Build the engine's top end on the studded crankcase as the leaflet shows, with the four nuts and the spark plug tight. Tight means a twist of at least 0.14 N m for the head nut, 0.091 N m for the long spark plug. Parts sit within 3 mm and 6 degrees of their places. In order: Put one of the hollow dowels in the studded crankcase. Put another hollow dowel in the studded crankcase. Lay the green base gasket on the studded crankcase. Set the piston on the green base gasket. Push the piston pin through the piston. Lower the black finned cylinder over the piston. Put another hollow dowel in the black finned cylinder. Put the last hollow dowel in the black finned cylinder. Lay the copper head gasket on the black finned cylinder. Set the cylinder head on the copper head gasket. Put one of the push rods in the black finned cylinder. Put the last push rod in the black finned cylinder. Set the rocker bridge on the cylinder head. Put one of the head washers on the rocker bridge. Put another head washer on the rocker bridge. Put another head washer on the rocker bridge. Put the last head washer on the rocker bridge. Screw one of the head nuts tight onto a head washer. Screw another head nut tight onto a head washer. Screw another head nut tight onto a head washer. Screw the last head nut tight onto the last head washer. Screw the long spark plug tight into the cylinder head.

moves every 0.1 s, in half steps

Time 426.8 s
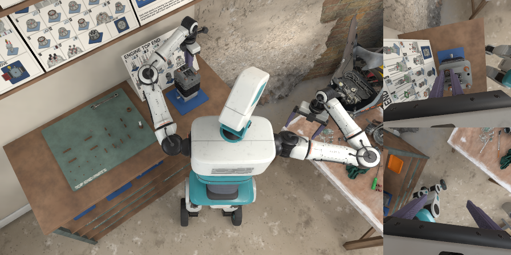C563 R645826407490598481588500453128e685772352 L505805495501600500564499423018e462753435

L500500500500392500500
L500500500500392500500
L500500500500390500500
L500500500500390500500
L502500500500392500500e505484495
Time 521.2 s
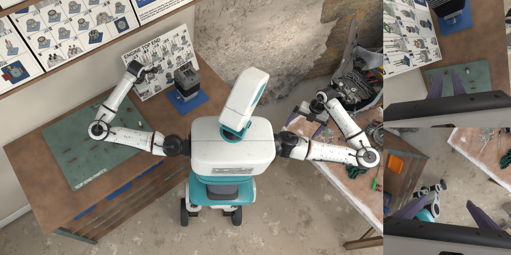C563 R645826407490598481588500453128e685773352 L440815453492598519550520416024e413774380

L404540457495486503500
L407540460496486501500
L407540460496486501500
L405540462496486501500
L405542462494486499500e505524462
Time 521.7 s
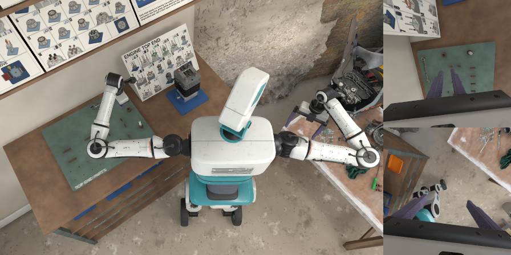C563 R645826407490598481588500453128e685773352 L414826442490599513561517422024e411783363

L408544462493486496500e504522468
L409544461493486496500e504518474
L408544456491486496500e504512476
L410542457493486494500e503510488
L410542457493486494500
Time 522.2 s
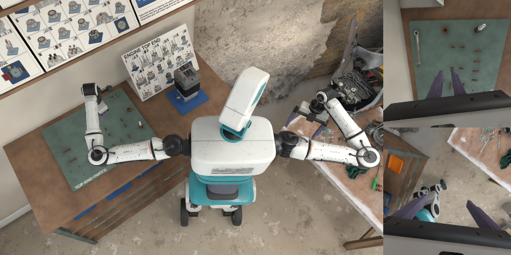C563 R645826407490598481588500453128e685772352 L389838431495600505571507430024e412788357

L413542462494488492500
L418540465494488492500
L437536474495490495500
L455532482497492497500
L473532491
